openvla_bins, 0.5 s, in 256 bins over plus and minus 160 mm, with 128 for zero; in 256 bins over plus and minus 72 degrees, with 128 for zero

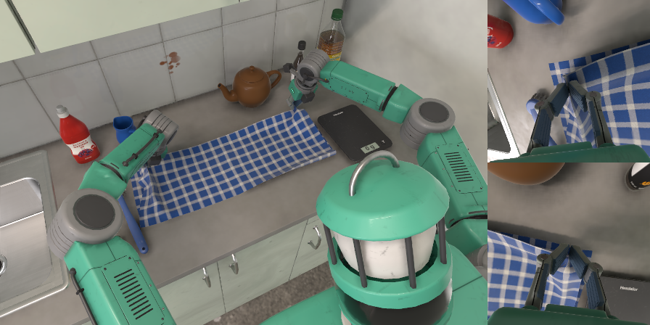R 173 -199 1179, -12 35 93, 91 -33 25, 3. L -297 2 1036, -40 40 83, 88 -9 47, 3. Base. Camera 884, 0 -60 -80

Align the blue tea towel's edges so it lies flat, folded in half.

132 127 129 128 128 128 0 144 141 143 127 131 131 0 128 128 128
